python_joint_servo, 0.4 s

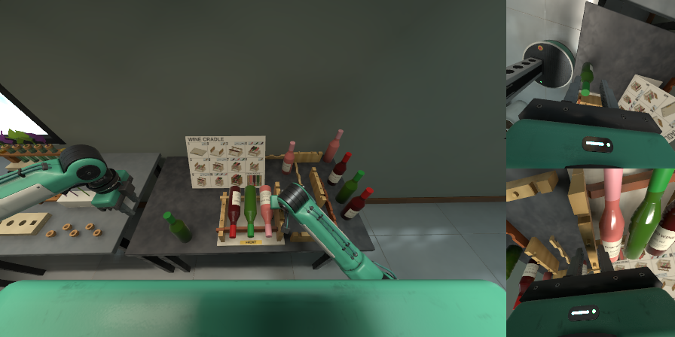R joints 13 19 -39 122 9 -101 43, 475 -116 191, 39 1 -92, -2 100 0, 29. L joints 32 82 -40 130 79 -88 -40, 400 399 323, 0 0 -100, 99 10 0, 37. Torso joints 799. Base. Head 0 49. Camera 131 2 826, 65 0 -76, 0 -100 0
right.servo_j([0.219, 0.340, -0.682, 2.133, 0.150, -1.767, 0.750])
right.gripper.move(0.029)
left.servo_j([0.552, 1.426, -0.698, 2.262, 1.385, -1.538, -0.690])
left.gripper.move(0.037)
torso.move(0.799)
base.move(0.000, 0.000, 0.000)
head.move(-0.001, 0.860)

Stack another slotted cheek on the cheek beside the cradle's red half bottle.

right.servo_j([0.292, 0.373, -0.549, 2.102, 0.322, -1.861, 0.665])
right.gripper.move(0.034)
left.servo_j([0.553, 1.424, -0.698, 2.261, 1.385, -1.540, -0.690])
head.move(0.001, 0.862)
